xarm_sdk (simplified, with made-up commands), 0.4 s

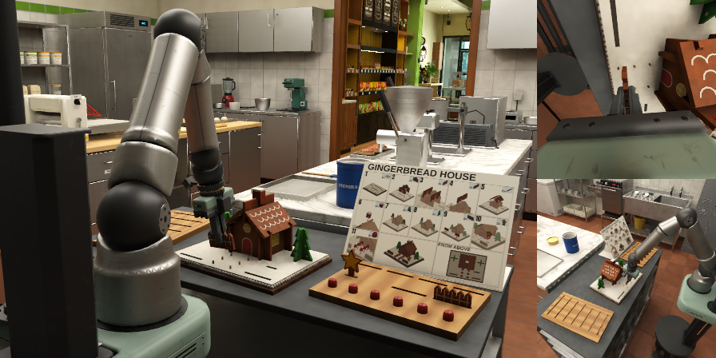R 506 159 100, 13 -11 -99, 99 -9 14, 7. Base. Camera -562 -598 525, 85 49 -20, 50 -87 1
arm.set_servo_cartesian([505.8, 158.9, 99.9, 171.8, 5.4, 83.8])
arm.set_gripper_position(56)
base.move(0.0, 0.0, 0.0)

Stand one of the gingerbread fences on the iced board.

arm.set_servo_cartesian([512.7, 247.5, 91.4, 171.1, 5.7, 83.8])
arm.set_gripper_position(0)
base.move(0.1, -0.1, 0.0)
